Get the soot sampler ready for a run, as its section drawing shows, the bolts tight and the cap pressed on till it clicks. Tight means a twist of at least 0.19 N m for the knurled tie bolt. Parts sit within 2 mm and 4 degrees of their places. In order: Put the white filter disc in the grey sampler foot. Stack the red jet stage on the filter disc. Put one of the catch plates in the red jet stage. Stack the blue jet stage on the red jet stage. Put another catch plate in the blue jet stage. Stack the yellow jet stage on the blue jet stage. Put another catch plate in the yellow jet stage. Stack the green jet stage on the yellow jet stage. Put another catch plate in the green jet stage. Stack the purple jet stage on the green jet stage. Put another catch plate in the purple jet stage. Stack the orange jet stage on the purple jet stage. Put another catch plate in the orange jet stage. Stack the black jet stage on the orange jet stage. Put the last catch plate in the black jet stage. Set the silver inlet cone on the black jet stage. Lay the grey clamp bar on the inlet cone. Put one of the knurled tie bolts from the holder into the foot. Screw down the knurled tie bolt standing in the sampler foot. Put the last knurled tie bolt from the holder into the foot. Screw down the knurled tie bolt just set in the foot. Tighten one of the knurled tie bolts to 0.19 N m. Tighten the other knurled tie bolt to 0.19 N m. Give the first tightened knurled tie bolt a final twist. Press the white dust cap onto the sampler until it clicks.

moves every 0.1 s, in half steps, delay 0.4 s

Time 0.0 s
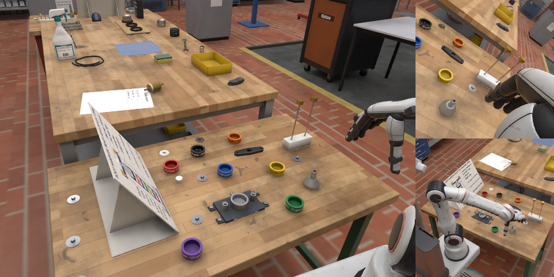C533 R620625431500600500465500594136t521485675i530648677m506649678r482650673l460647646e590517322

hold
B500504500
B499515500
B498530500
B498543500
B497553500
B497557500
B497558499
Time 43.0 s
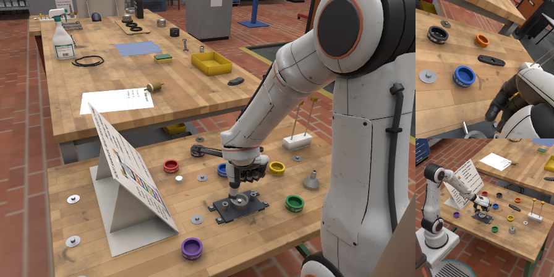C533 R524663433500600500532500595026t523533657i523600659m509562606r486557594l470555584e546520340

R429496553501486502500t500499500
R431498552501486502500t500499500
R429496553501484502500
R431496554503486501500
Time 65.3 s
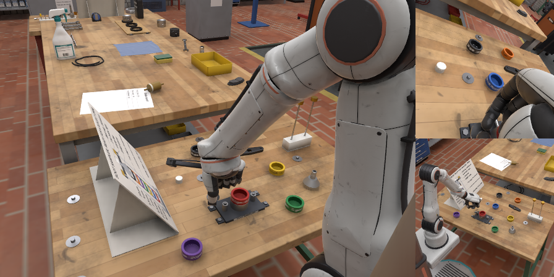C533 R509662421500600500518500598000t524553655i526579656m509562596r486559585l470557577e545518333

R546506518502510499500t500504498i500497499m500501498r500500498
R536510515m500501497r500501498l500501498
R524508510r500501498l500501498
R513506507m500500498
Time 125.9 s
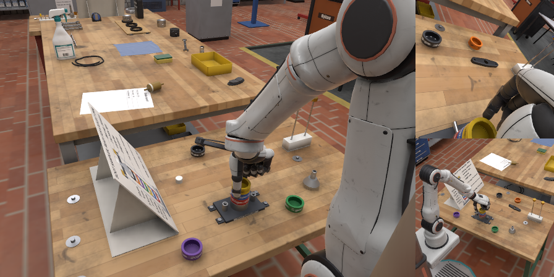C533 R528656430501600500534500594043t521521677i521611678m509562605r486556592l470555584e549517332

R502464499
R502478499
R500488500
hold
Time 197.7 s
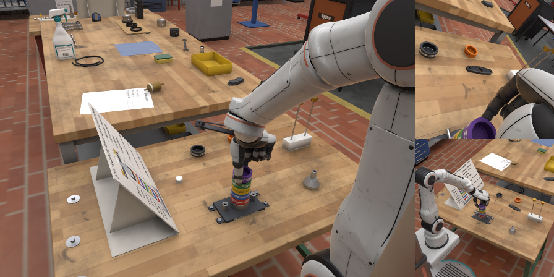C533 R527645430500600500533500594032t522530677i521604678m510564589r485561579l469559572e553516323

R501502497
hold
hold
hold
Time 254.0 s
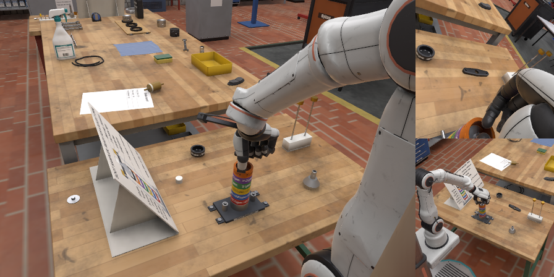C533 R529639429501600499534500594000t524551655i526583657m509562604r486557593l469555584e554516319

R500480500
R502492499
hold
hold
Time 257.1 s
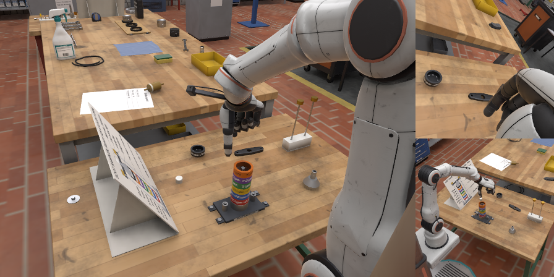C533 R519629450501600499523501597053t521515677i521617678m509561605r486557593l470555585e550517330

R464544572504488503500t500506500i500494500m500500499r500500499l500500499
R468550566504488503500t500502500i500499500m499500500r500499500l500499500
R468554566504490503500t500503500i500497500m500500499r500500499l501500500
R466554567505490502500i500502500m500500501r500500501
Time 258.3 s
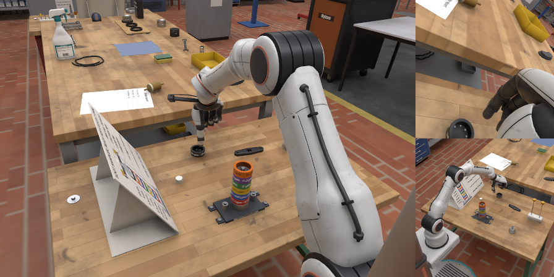C533 R495657496501600498498502600045t522520677i521613678m509561606r486557594l470556585e533544377

R500506500m500500499
R501502497503500501500
hold
hold
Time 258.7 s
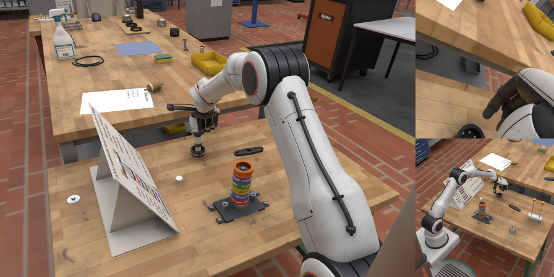C533 R493666500501600499496501600045t522520677i521613678m509561606r486557594l470556585e531552383

hold
hold
R502506499
R502514499
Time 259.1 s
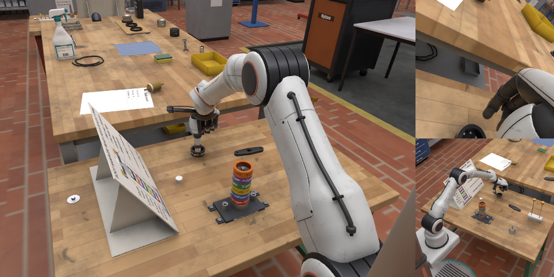C533 R493667500500600500496500600045t522520677i521613678m509561605r486557594l470556585e531552383

R501522497
R501522497
R501522497
R500520500
R500518500
R502510499
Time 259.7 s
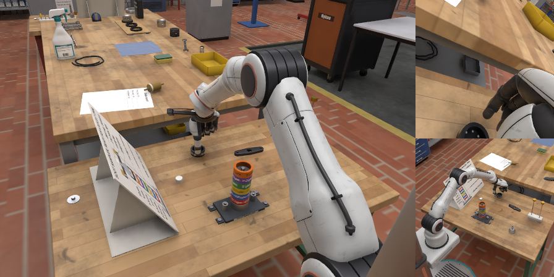C533 R493670500500600500496500600045t522520677i521613678m509561605r486557594l470556585e531553384

R502502499
hold
hold
Rt500506500i500495500
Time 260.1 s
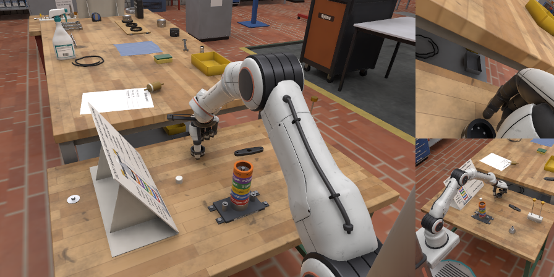C533 R492675500500600500496500600045t522520677i521613678m509561605r486557594l470556585e530556386

hold
Ri500495500
Rt500504500i500495500
Rt500504500i500495500
Rt500504500i500495500
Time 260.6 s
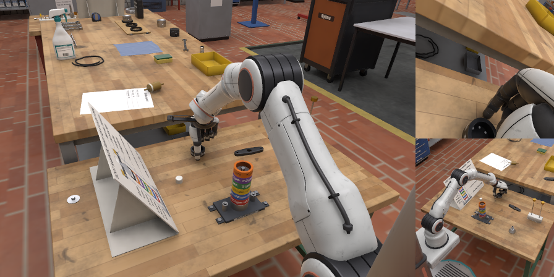C533 R493675500500600500496500600044t522521677i522612678m509561605r486557594l470556585e530556386

Rt499500500i500495500
Rt500501500i500499500r500500499
Rt500506499i500495499m500500499r500500498l500500499
Rt501512498i501491498m500500496r500500496l500500496
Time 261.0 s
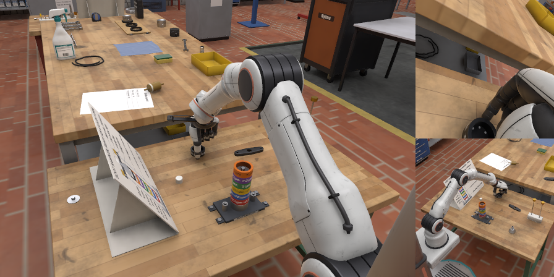C533 R493675500500600500496500600034t522527677i522605678m509561605r486557594l470556585e530556386

Rt501514498i501488498m500500495r500500496l501500496
Rm500500495r500500496l501501496
Rt501513498i501488498m500500495r500500496l501501496
Rm500500496r500500496
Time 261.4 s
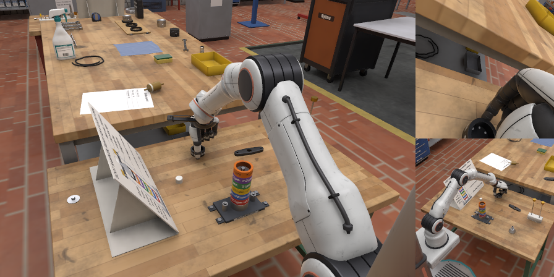C533 R493675500500600500496500600033t521527677i522603678m509561605r486557594l470556584e530556386

Rm500500496r500501496l500501497
Rm500500496r500501496l500501497
hold
Rm500500496r499501496l500501497
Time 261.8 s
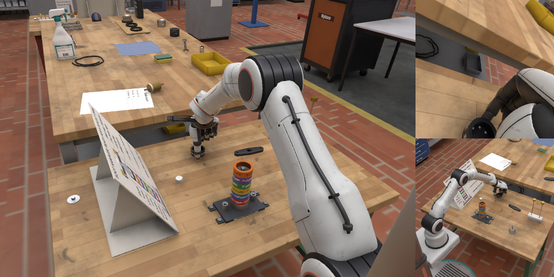C533 R493675500500600500496500600031t522529677i522602678m509562599r486557588l470556579e530556386

hold
R501496497m500501497l500501498
Rm500502498r500502498l500501498
hold
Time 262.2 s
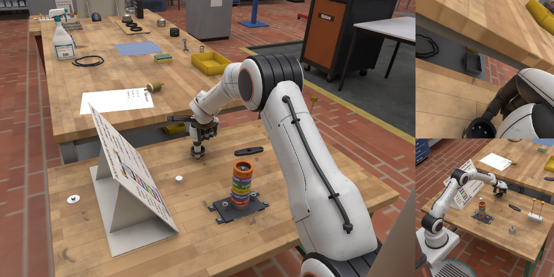C533 R493675500500600500496500600031t522529677i521602678m509562593r486558584l470558575e530556386

hold
R501490497r499502499
R503482496
R502468495
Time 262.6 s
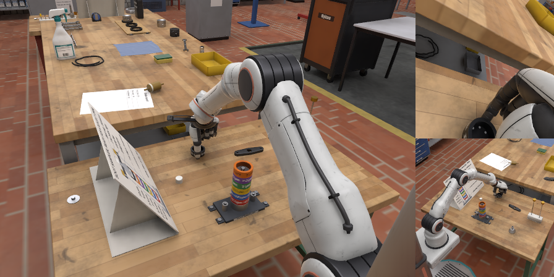C533 R493675500500600500496500600032t522529676i521602678m509563590r486559580l469559572e530556386

R502456492
R505440488
R507430484
R514424472499504498500
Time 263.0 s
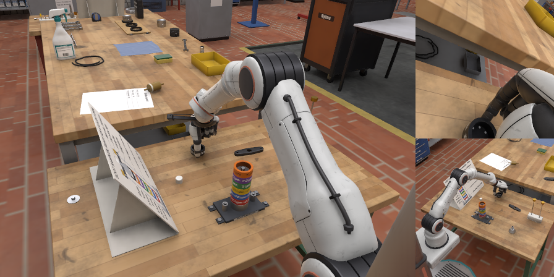C533 R493673500500600500496500600032t522529676i521602678m509564589r485561579l469559572e530555385

R521426459497506499500
R527434446498508501500
R532442439498512501500
R534448433497512499500
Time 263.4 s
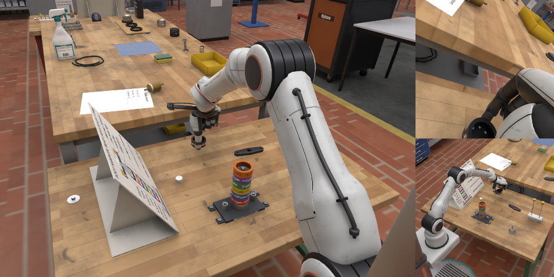C533 R494660497500600501497499600032t522529676i521602678m509564589r485561579l469559572e532548380

R536454432497512499500
R537454431497514499500
R537454431496514497500
R537452430496512497500
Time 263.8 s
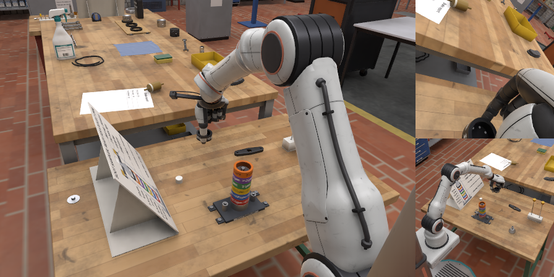C533 R499647486499600501504499600032t522529676i521602678m509564589r485561579l469559572e536536369

R537454430497512499500
R537456427497514499500
R539460426497514499500
R539468426496512497500
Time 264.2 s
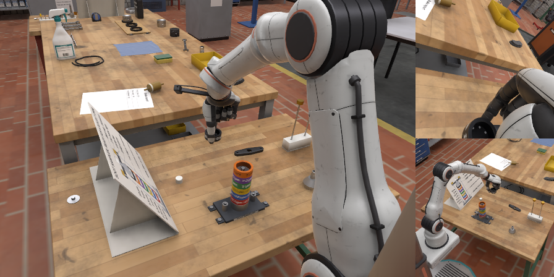C533 R507637471500600501514499599032t522529676i521602678m509564589r485561579l469559572e541526354

R543476424496510497500
R543486421497510499500
R542496420497510499500
R538504424497508499500
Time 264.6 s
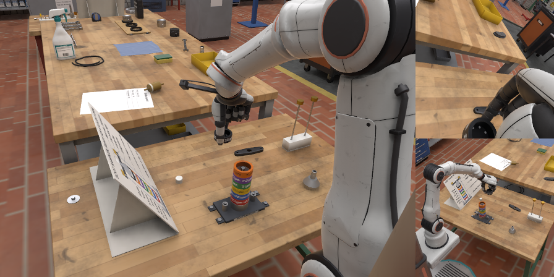C533 R515628456499600501523499597032t522529676i521602678m509564589r485561579l469559572e547519338

R532508434497508499500
R526516452496506497500
R518522467496504497500
R510520485
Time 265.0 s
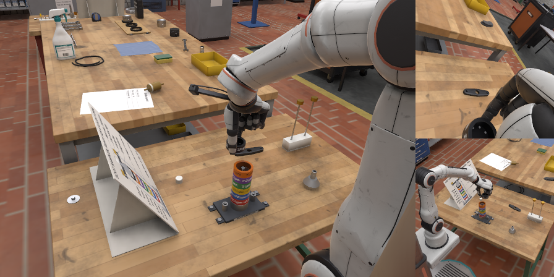C533 R523626439500600501530499595032t522529676i521602678m509564589r485561579l469559572e553516322

R503516494
R502508499
hold
hold
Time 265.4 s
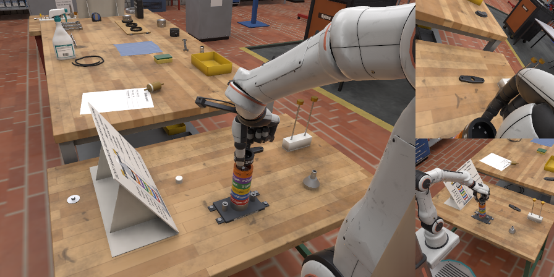C533 R528630430500600500534500594032t522529676i521602678m509564589r485561579l469559572e556516314

hold
R499500498
R499504498
R501506497
R502506499
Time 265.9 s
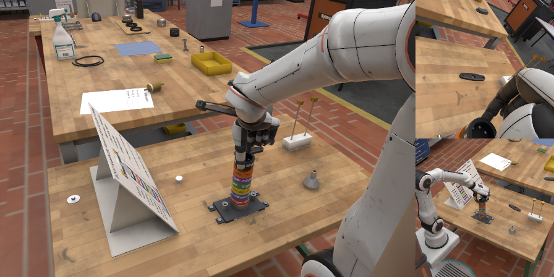C533 R528632430501600500534500594032t522529676i521602678m509564589r485561579l469559572e556516315

hold
R502502499
hold
R499500498
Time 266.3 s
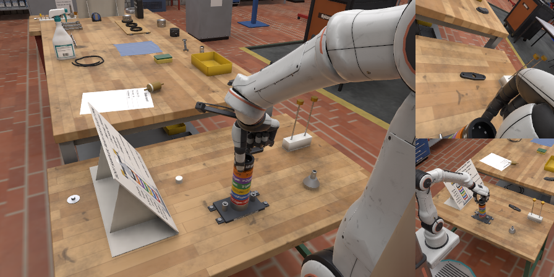C533 R528633429501600500534500594032t522529676i521602678m509564589r485561579l469559572e556516315

R499500498
hold
R502500499
R502500499
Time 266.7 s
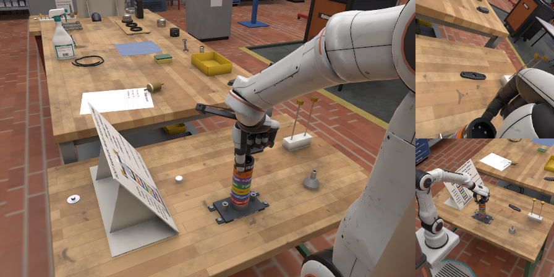C533 R528633429501600500534500594032t522529676i521602678m509564589r485561579l469559572e556516315

hold
R500500500
R500502500
hold
hold
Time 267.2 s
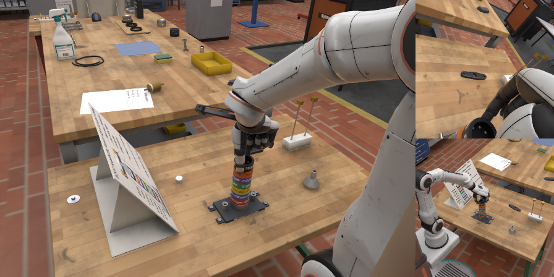C533 R528634429501600500534500594032t522529676i521602678m509564589r485561579l469559572e556516316

hold
R502500499t500506499i501493499
Rt499500500i500499500
Rt500499500i500501500
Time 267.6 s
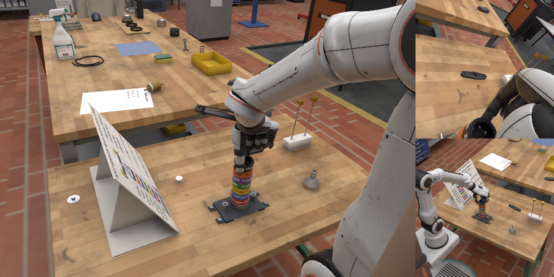C533 R528634430501600500534500594032t521530676i521602678m509564589r485561579l469559572e555516316

Rt500499500i500502500
Rt500498500i500502500
Rt500497500i500503500
Rt500494500i500506500m500499506r500498505l501498505
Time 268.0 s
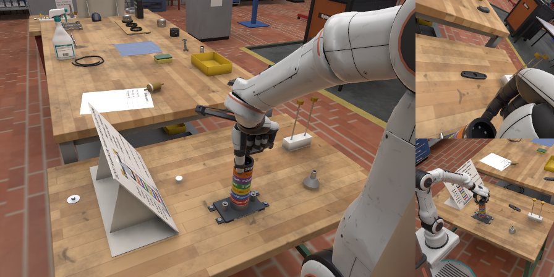C533 R528634430501600500534500594034t521528677i521603678m509564589r485561579l469559572e555516316

Rm500498510l500498505
Rt500497500m500498511r500497510l501497508
Rm500500509r500499506l500499505
Rm500500506r500500505l500500504
Rr500500503l501500502
Rm500500502r500500503l501500502
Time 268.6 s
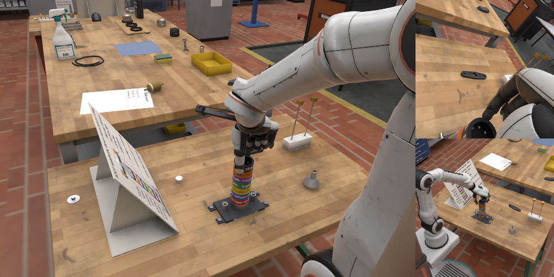C533 R528634429501600500534500594042t521523677i521610678m509562595r485559583l469558575e555516316

Rl501500502
Rr500499502l500500502
hold
Rl501499501
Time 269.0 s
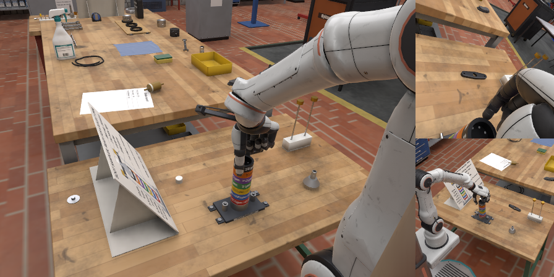C533 R528634429501600500534500594043t521522677i521611678m509561604r485558590l469557581e555516316

R500500500r500500501l501499501
hold
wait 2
R501490497
R499480498
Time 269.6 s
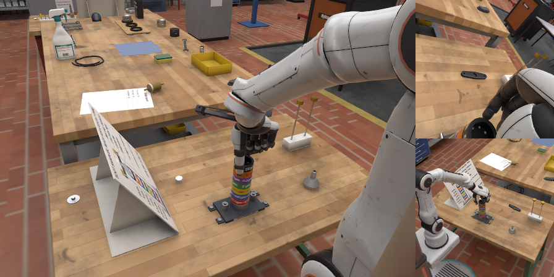C533 R528635430501600500534500594043t521522677i521611678m509562605r486557594l470555584e555516316

R500468500
R500460500
R502462499
R500474500
R500488500
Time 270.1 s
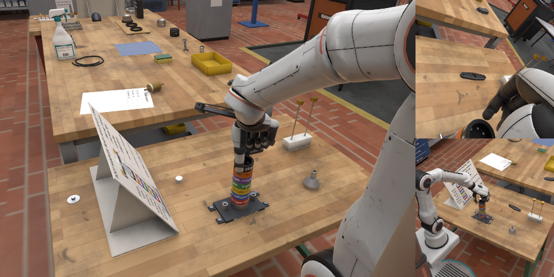C533 R528632429501600500534500594043t521522677i521611678m509562605r486557594l470555584e556516315

hold
hold
hold
Rt500499500i500502500
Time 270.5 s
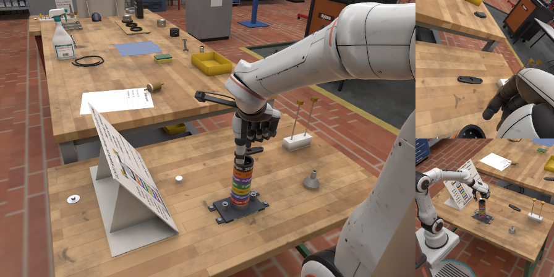C533 R528625429501600500534500594043t521522677i521611678m509562605r486557594l470555584e557516311

Rt500491502i500511502
Rt500479502i500525501
Rt500471500i500527500
Rt501477498i501524496
Rt500483497i500514497
hold
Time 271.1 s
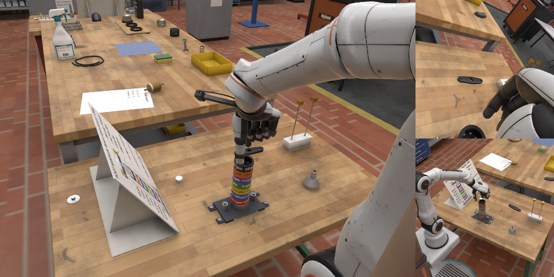C533 R527625429501600500534500594052t521516678i521618680m509562605r486557594l470555584e557516311

hold
hold
hold
R496496497t500505501i500492502
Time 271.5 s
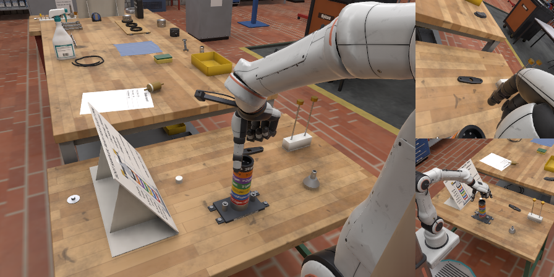C533 R527625429501600500534500594096t521487676i521647676m509562605r486557594l470555584e557516311

R488492500t500511501i500487502
R475486500500496500500t500515501i500483501
R463482500t500513500i500488500
R448474497500494500500t500512500i500489500
R436468496500492500500t500513500i500488500
